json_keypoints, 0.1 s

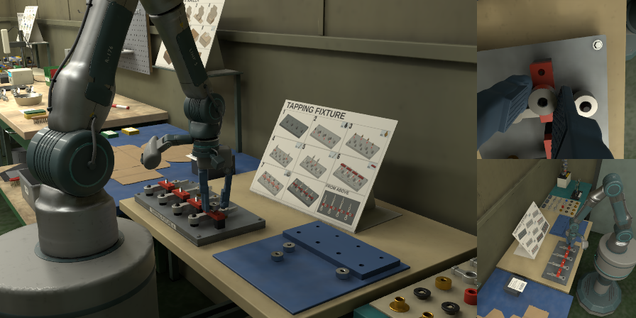R 392 61 68, 0 -1 -100, -86 51 0, 26. Base. Camera -344 -984 560, 60 75 -28, 78 -63 -3
{"arm": {"points": [392.7, 62.6, 188.3, 412.0, 49.7, 68.3, 372.2, 73.1, 68.3]}, "base": [0.0, 0.0, 0.000]}

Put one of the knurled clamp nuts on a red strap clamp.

{"arm": {"points": [397.9, 66.8, 187.2, 402.9, 57.5, 67.3, 392.6, 74.7, 67.2]}, "base": [-0.2, 0.1, 0.000]}
